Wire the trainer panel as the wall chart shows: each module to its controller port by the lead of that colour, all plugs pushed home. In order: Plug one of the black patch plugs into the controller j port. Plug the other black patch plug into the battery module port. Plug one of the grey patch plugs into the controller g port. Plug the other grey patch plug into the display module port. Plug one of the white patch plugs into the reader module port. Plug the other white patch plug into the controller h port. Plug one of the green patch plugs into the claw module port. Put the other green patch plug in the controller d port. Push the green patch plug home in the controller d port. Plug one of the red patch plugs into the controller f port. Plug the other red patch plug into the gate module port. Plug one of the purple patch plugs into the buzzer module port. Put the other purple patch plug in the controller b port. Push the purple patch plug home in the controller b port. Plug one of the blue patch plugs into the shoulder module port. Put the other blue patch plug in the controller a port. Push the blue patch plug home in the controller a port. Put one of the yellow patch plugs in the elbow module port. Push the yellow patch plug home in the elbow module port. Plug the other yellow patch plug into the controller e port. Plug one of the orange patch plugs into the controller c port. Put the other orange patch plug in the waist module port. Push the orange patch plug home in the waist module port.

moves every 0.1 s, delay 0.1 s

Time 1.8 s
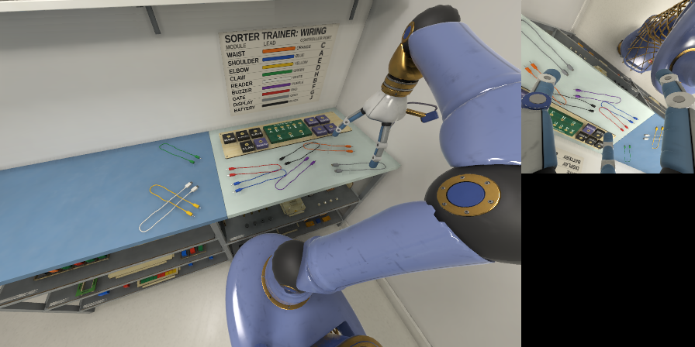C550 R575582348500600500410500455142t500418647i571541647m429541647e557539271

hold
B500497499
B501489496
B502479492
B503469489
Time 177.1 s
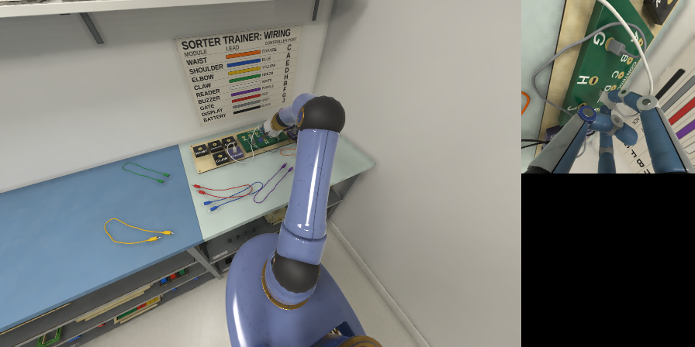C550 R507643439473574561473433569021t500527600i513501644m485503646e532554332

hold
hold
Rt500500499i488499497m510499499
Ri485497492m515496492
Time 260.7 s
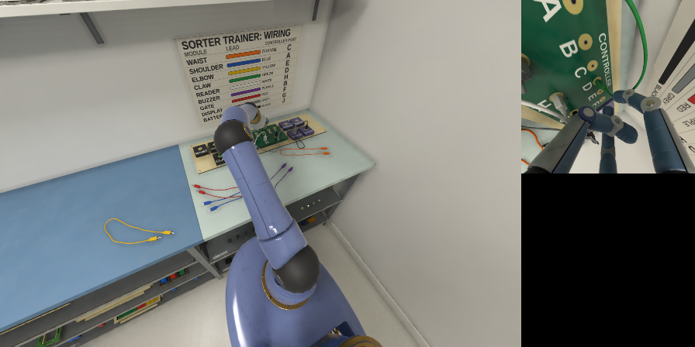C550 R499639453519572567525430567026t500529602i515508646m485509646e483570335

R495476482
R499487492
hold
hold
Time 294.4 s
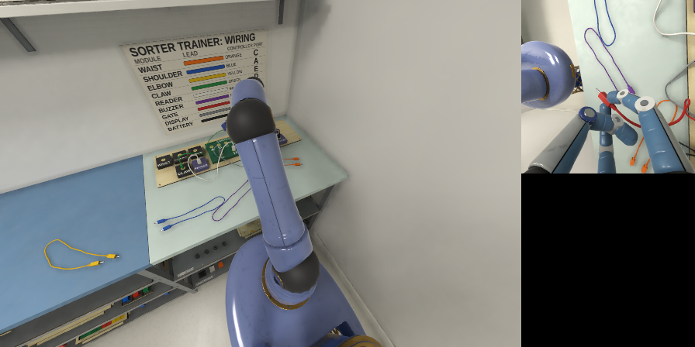C550 R488623376488590458524544587016t500527600i510501644m489501644e496551323

R551489515517497495500
R550492516517497495500
R550494518518497495500
R551495520518497495500
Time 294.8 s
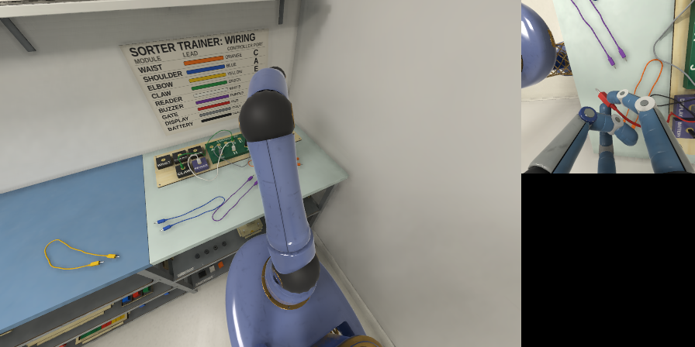C550 R509619383494598480522521595017t500528600i510501644m489501644e503544316

R550495520518497495500
R548496523518497495500
R547497526518497496500
R547498529518497496500
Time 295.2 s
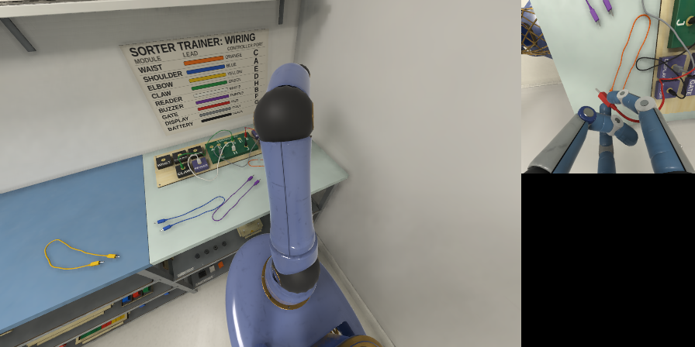C550 R530617393500600505519495598017t500528600i510501644m489501644e510540312

R545498531518497496500
R539499535518497497500
R532500541519497497500
R521500548519498497500e504509517
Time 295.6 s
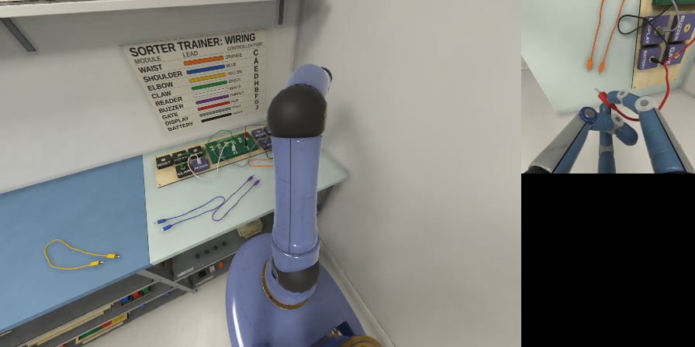C550 R547616407503596529514471595016t500528600i510501644m489501644e515540313

R508499552519498497500
R495502553519497497500
R484504551519497497500
R476504547519497498500
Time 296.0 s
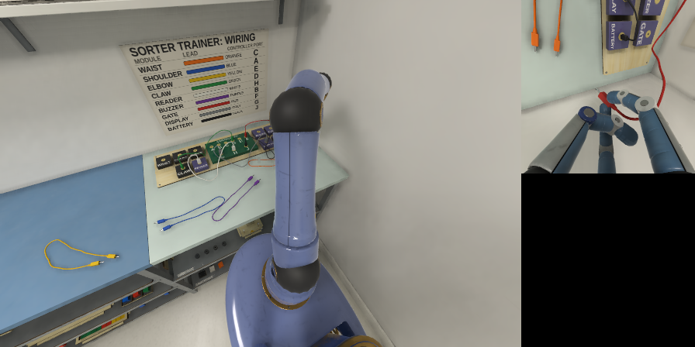C550 R549617428504585552509448585017t500528600i510501644m489501644e516545321

R470504544519497498500
R466505542517498499500
R463507541515498499500
R462511539511498499500
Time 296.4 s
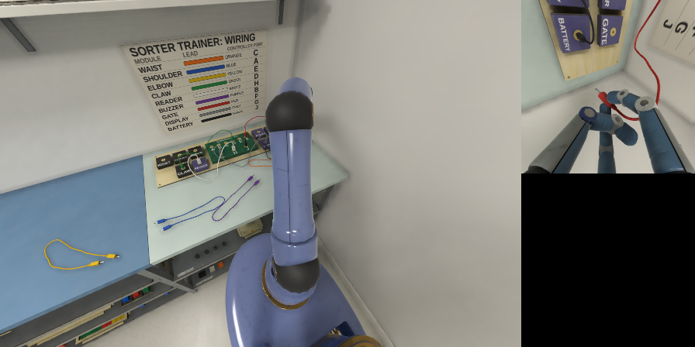C550 R536618447504571571506429570016t500528600i510501644m489501644e515549327

R463515536508499500500
R463520533505499500500
R465525531
R473536525
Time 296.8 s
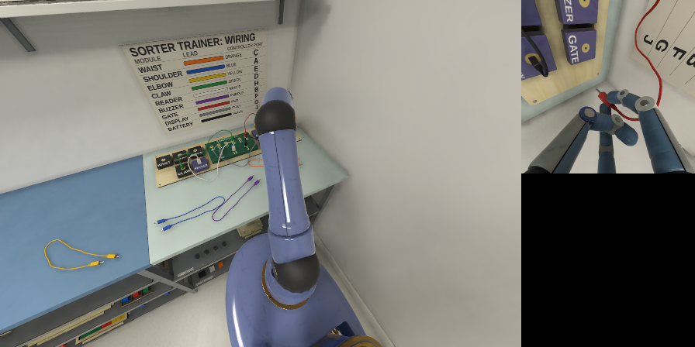C550 R521624461503564577504423564016t500528600i510501644m489501644e509558336

R482545518
R490541511
R495531505
R498517502
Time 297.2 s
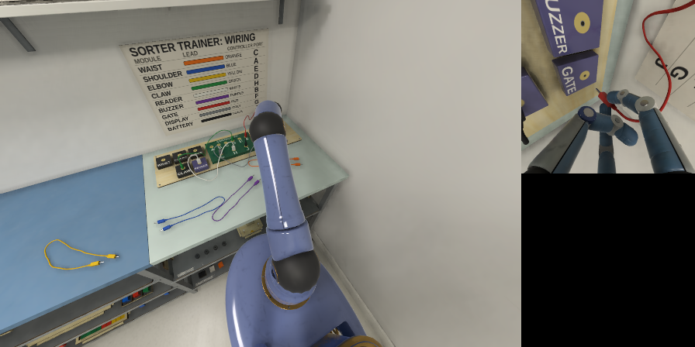C550 R515641468503564577504423563017t500528600i510501644m489501644e505570344

hold
hold
hold
hold
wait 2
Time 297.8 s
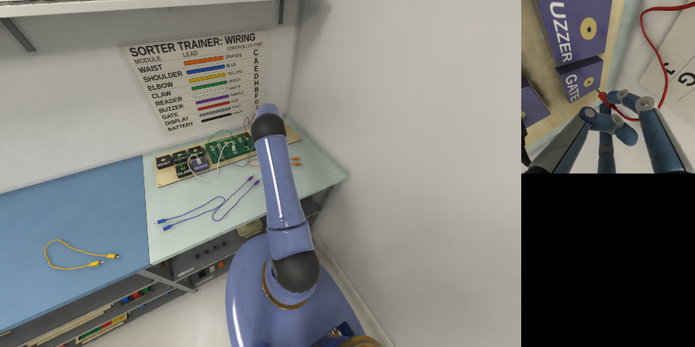C550 R514643468503563577504423563017t500528600i510501644m489501644e506572346

R499500499
hold
hold
hold
Rt500501502i488498494m513498494
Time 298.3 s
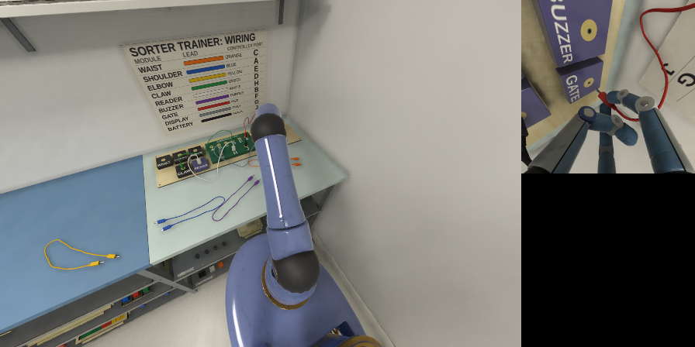C550 R514643468503563577504423563016t500528600i510501644m489501644e505571345

Rt500500499i485496492m515497492
hold
Ri485497492
R500500500i485498492
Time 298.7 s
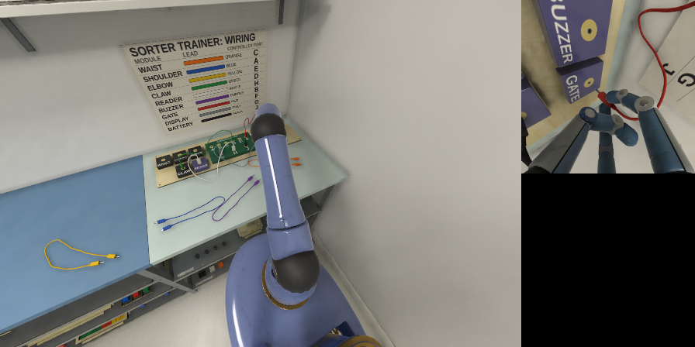C550 R514643468503563577504423563016t500528599i510500644m490500644e505571345

Rt500500501
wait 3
R501502500500500501500
R501504501
R502505501499500501500
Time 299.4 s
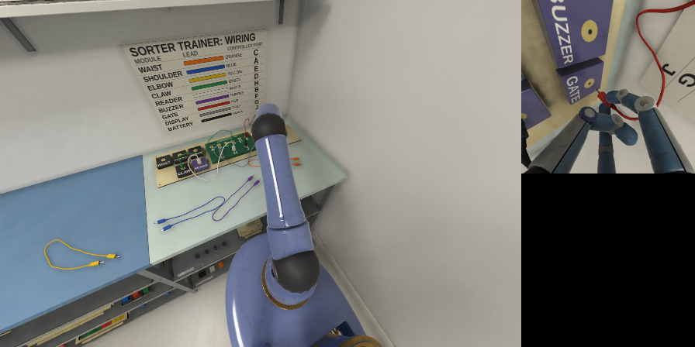C550 R514644468502563577505423563016t500528600i510500644m490500644e506572346

R501505501499500502500
R501505500
R500505500
R500505500
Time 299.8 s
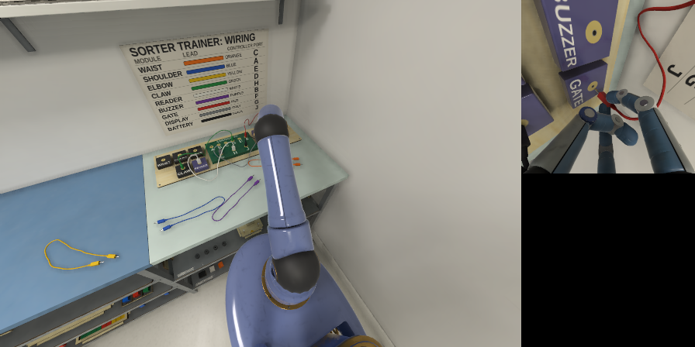C550 R515647468501564577506423564016t500528600i510500644m490500644e507573347

R500504500
R501504500
R500504500
hold
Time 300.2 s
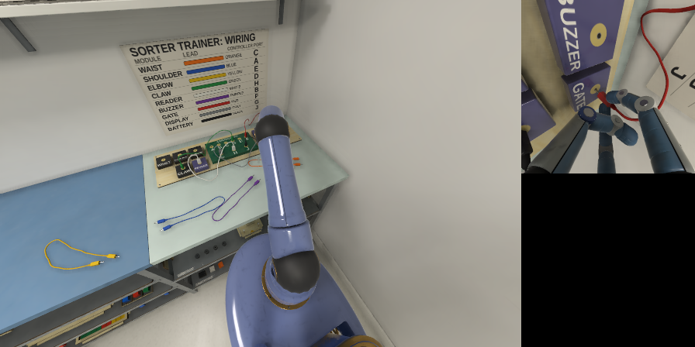C550 R515648468501564577506423564016t500528600i510500644m490500644e508573347

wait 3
Rt500500499i485497492m515497492
hold
hold
Rt500500501
hold
Rt500500502
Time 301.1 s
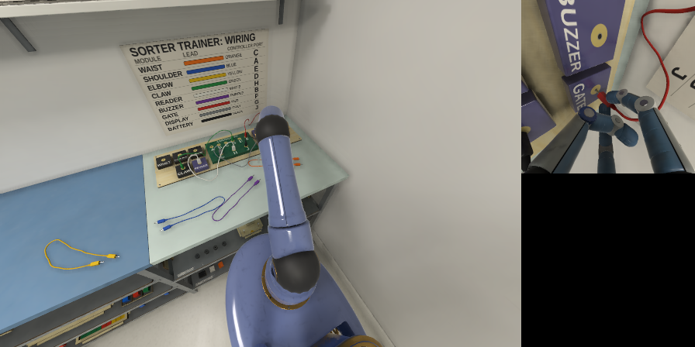C550 R515648468501564577506423564016t500528600i510500644m490500644e508574347

hold
hold
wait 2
R501504500
R500507499
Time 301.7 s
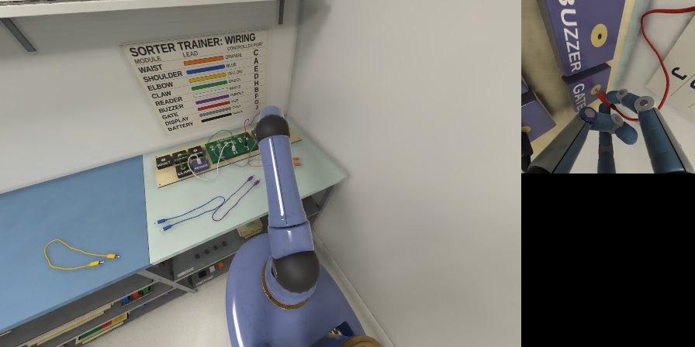C550 R515648469501564577506423564016t500528601i510500644m490500644e508574347

R500508499
R500508499
R500510499
R500511499
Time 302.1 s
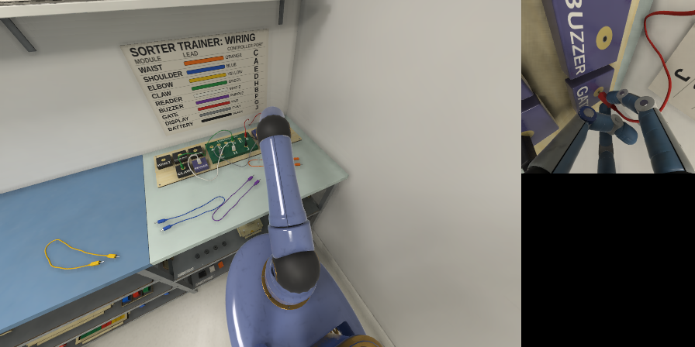C550 R515650468501563577506423563016t500528601i510500644m490501644e509574348

R500512500
R501512501
hold
hold
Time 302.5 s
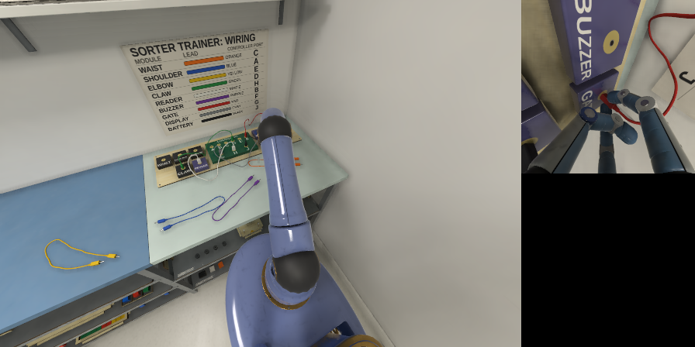C550 R515653468501564577506423563016t500528601i511501644m490502644e510575349

hold
R500501501
R500498501
R500498501
hold
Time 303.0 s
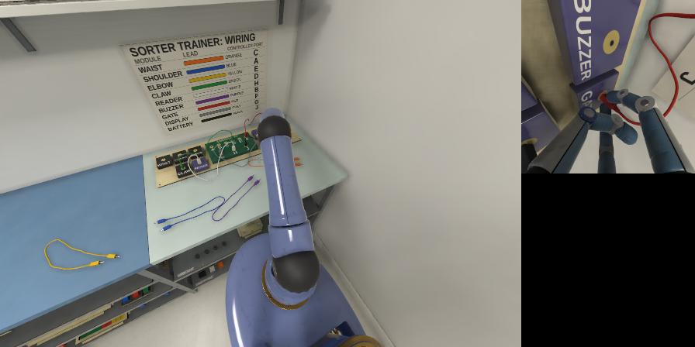C550 R515652468501564577506423564016t500528601i511500644m490501644e509575348

R501499500
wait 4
R501499500
hold
hold
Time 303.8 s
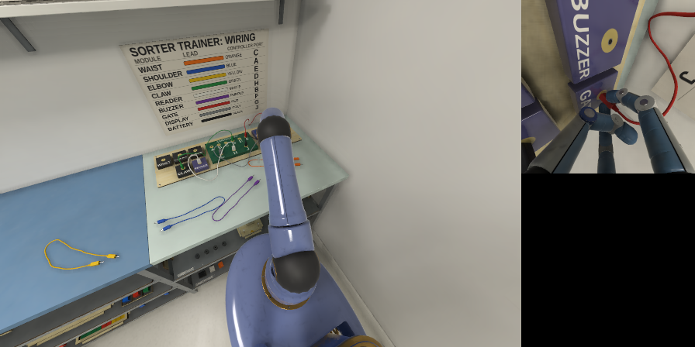C550 R515652468501564577506423564017t500528601i511499644m491499643e509575348

Rt500500499i506504499m494504499
Rt500501500
Rt500500501
Rt500500502i506504499m492504501
Rt500500501i503505502m495505503
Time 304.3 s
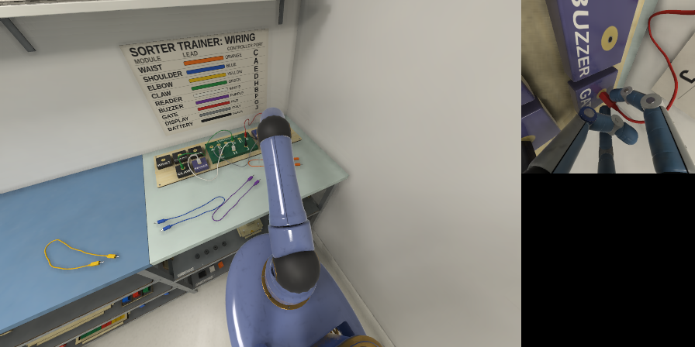C550 R515652468501564577506423564024t500528601i516502643m485503642e509575348

Rt500500498i500505503m499504504
Rt500499497i496503503m503503503
Ri497502502m503502502
Ri497501501
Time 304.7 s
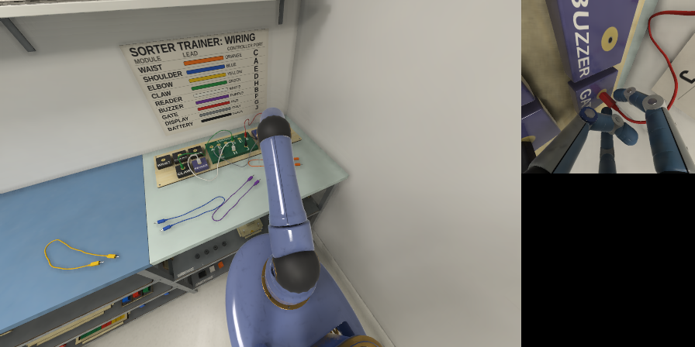C550 R515652468501564577506423564027t500528600i517507646m483508646e509575348

hold
Rt500501501m501500500
hold
R500498498t500501502
R500491489
R499483479t500500502
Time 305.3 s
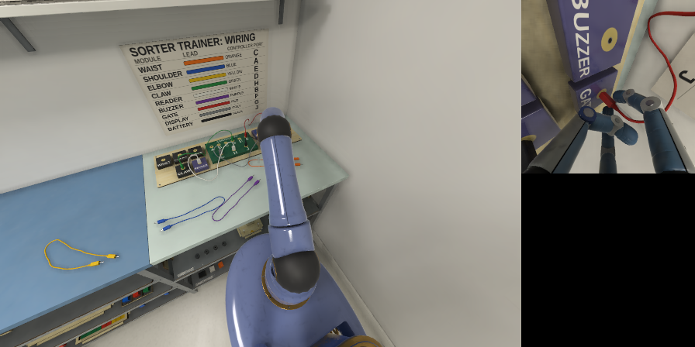C550 R515651467501564577506423564026t500528601i515508646m485508647e509574348

R497475469499499500500
R495472463497496500500
R494475463493491500500
R493482468490486499500e508476478
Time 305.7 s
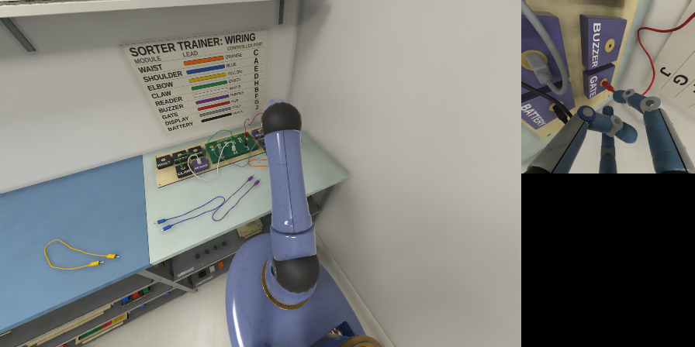C550 R513641454498566576503425566026t500528602i515508646m485508647e512561339

R493488474489484499500
R493490479488484499500
R494492481488484498500
R493494482488483497500
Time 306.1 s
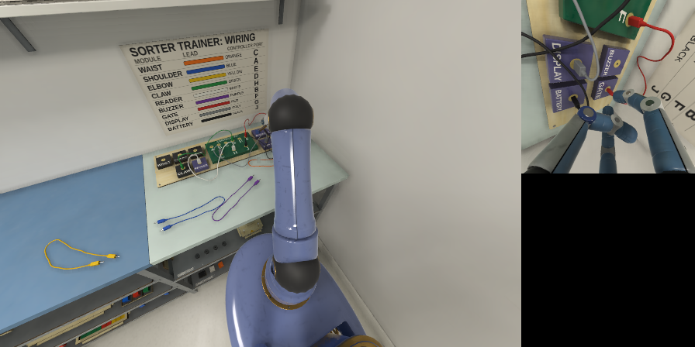C550 R510636443485576563486435575026t500528602i515508646m485508647e516553332

R494494483489483497500
R494494484489483496500
R494494484489483495500
R494495483490483495500
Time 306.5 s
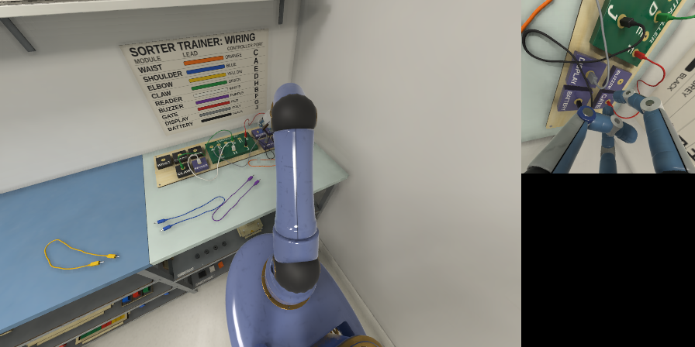C550 R507634436476586546464448578026t500528603i515508646m485508647e517552331

R494495483490484494500
R494495484490484494500
R493496483491483493500
R493498482492483493500
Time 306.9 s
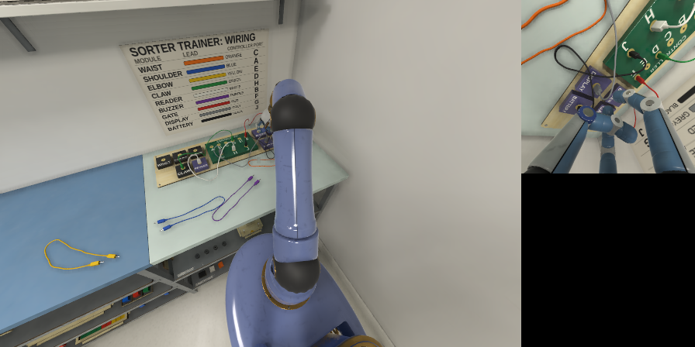C550 R505632428475593528442463573026t500528602i515508646m485508647e517553332

R492498482492484492500
R492499482492484492500
R492499483493483491500
R492499482493483491500
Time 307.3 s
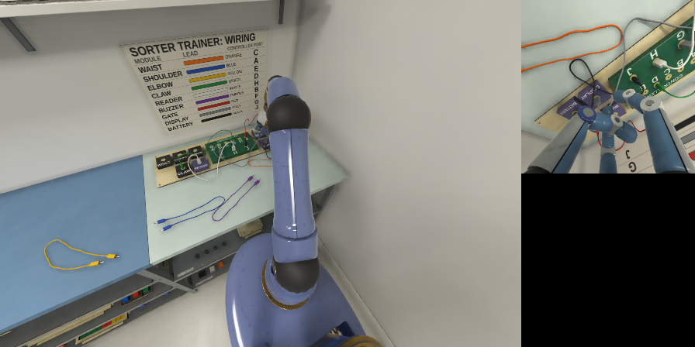C550 R502631420481597513423477560026t500528603i515508646m485508647e515553332

R491499482494484490500
R491500482494484490500
R491500482495484490500
R491500482496484490500
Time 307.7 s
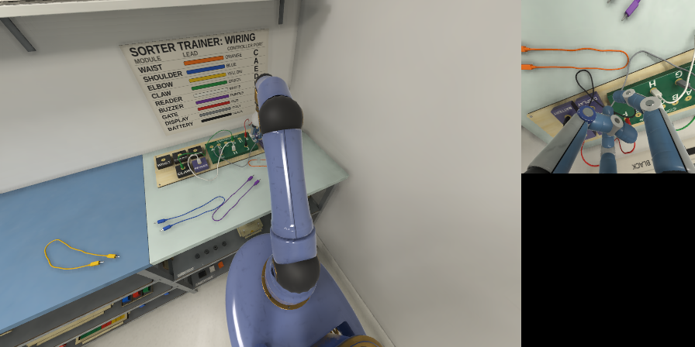C550 R498631412494600502409494540026t500528602i515508646m485508647e511553332

R491500482497484489500
R491500482497484489500
R491499482497484489500
R492500482498484489500
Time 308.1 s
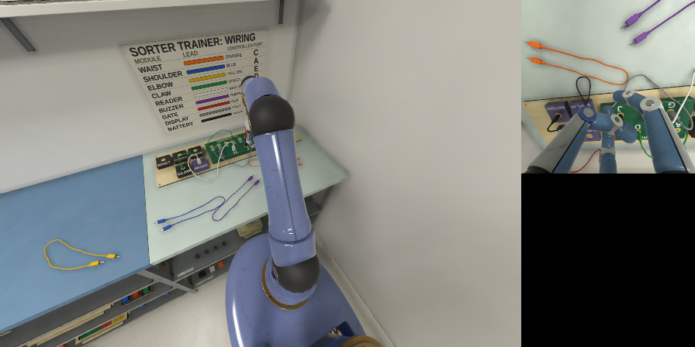C550 R495632404509600498402509518026t500528603i515508646m485508647e506552328

R491500482499483489500
R490501483500484489500
R490502482500484489500
R490502481501484489500
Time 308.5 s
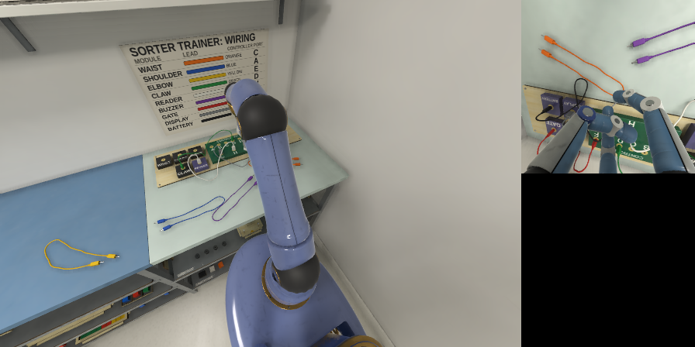C550 R492632397525597501403525494026t500528602i515508646m485508647e501548323

R491503480502484489500
R491503480502484489500
R491504480503484490500
R491505480503484490500
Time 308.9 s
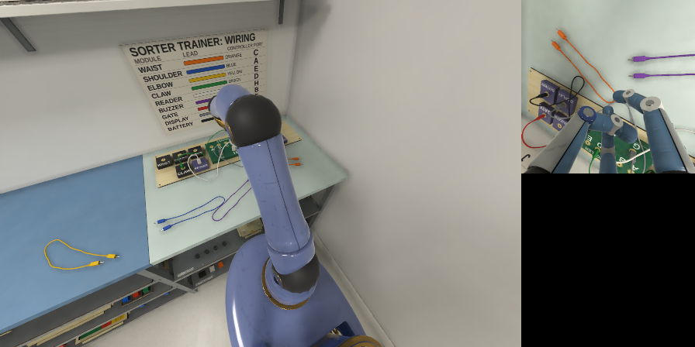C550 R488633389538592512412540473026t500528602i515508646m485508647e497545315

R492505480504484490500
R492505481505484490500
R493506480505484490500
R493506480505484491500
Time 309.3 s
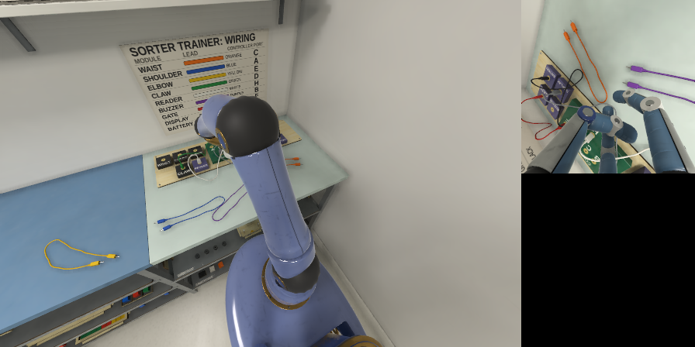C550 R485635381546584528428554457026t500528603i515508646m485508647e495541306

R492507480506484492500
R492510480507484492500
R492517478507484492500
R492524477507485493500
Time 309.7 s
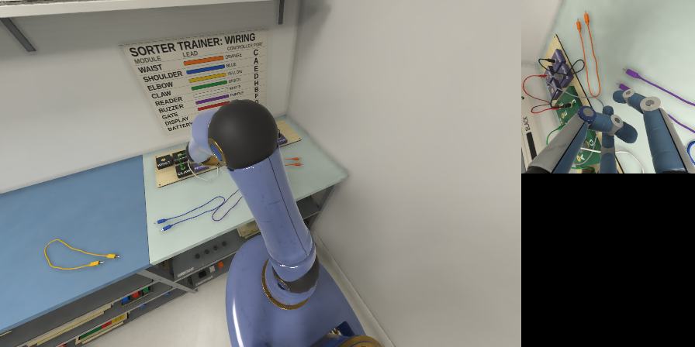C550 R482639373547575547447566447026t500528602i515508646m485508647e494539299

R494528484505490495500
R497526493502495498500
R500517499
hold
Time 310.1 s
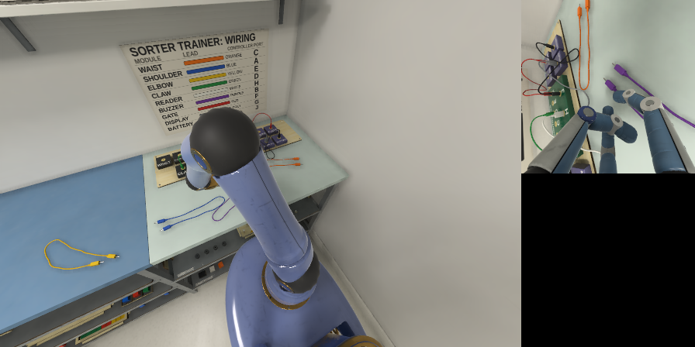C550 R480650367545569557458572445026t500528603i515508646m485508647e488541298

hold
hold
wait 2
R499500501
hold
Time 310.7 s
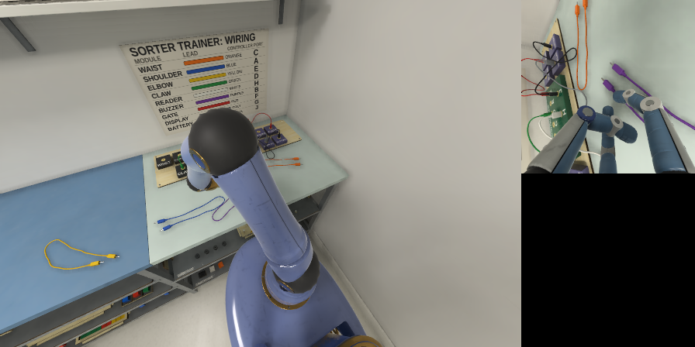C550 R480650367545569557457572445026t500528602i515508646m485508647e487541299

hold
R500499500
hold
R501501501
R506506507501500499500
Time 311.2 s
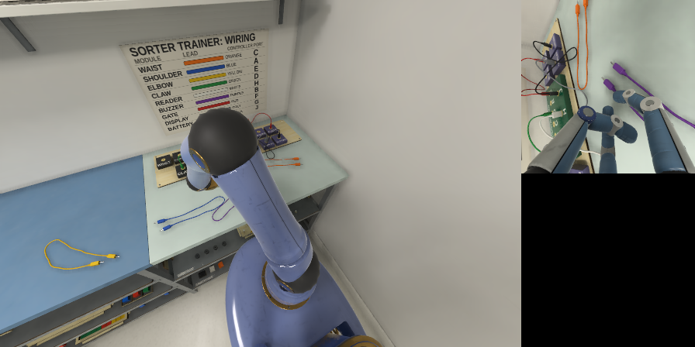C550 R480650368545569557457572445026t500528602i515508646m485508647e487542299

R510511514501501499500e489508508
R513513518501502499500
R514513518
R511513513501500500500
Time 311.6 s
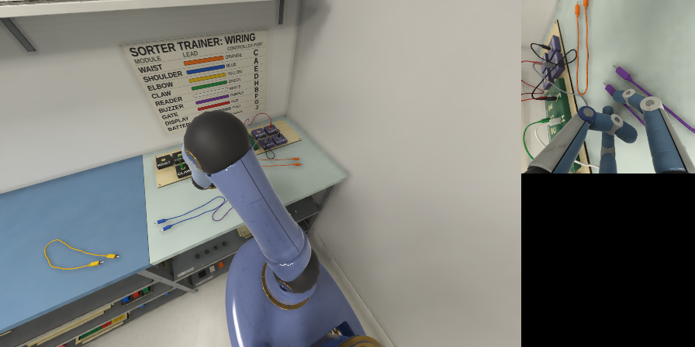C550 R483654373546568557458573447026t500528603i515508646m485508647e484544302

R506512507501500500500
R502509501
R501506500
R501503499m500501500
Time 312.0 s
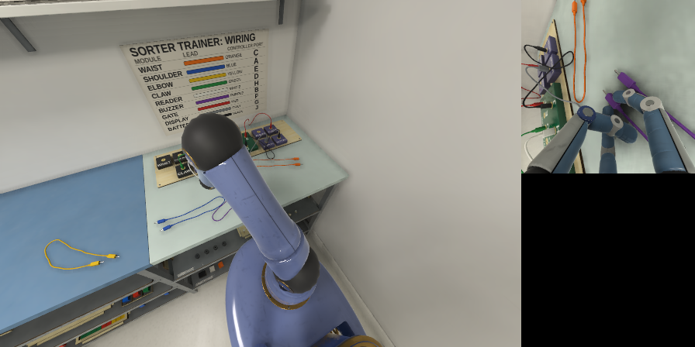C550 R487659376547567557458574448025t500528602i515508646m485508646e481548305

Ri501504501m500504501
Ri502506502m500507501
Ri503509503m500510502
Ri492500500m509502500
Ri486495492m515496492
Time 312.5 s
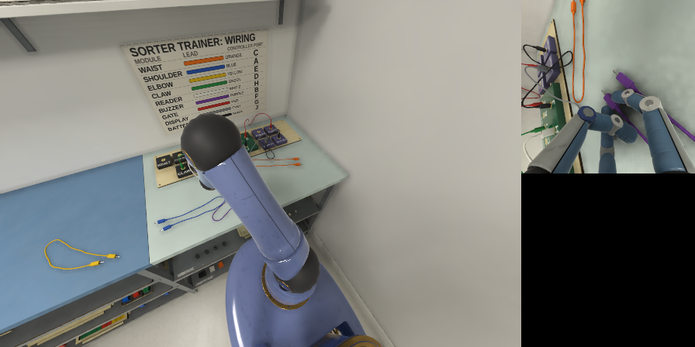C550 R487660376547567557458574448024t500528602i514507646m485507646e481548306

Rm514496492
Ri489497493m510498494
Ri489500495m510500496
R500500500
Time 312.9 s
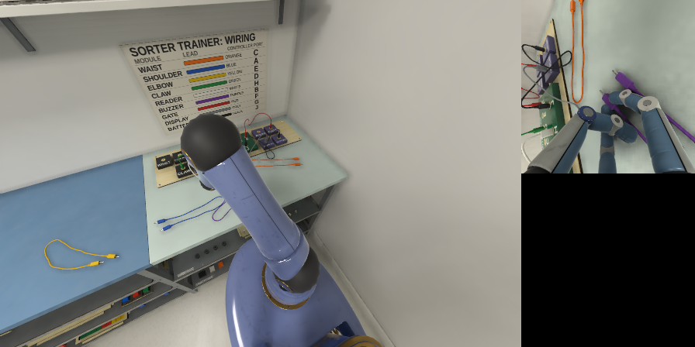C550 R487660376547567557458574448019t500528603i511504644m488504644e480548306

hold
hold
hold
hold
Rt500499497i487494492m514494492
